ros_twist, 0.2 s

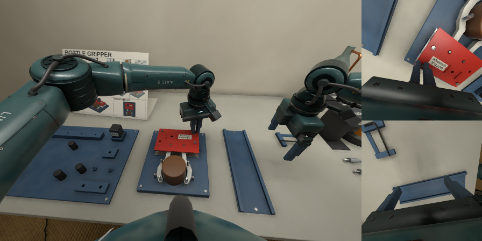R 400 -310 937, 0 0 -100, -100 9 0, 110. L 488 -55 893, 0 0 -100, -26 97 0, 8. Base. Head 0 42. Camera 113 0 1279, 74 0 -67, 0 -100 0

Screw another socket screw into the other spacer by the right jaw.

right_twist: {linear: {x: 0.000, y: 0.000, z: 0.000}, angular: {x: 0.00, y: 0.00, z: 0.00}}
right_gripper: {position: 0.110}
left_twist: {linear: {x: 0.001, y: 0.001, z: -0.001}, angular: {x: 0.01, y: 0.00, z: -2.25}}
left_gripper: {position: 0.000}
cmd_vel: {linear: {x: 0.000, y: 0.000}, angular: {z: 0.00}}
head: {pan: 0.00, tilt: 0.00}
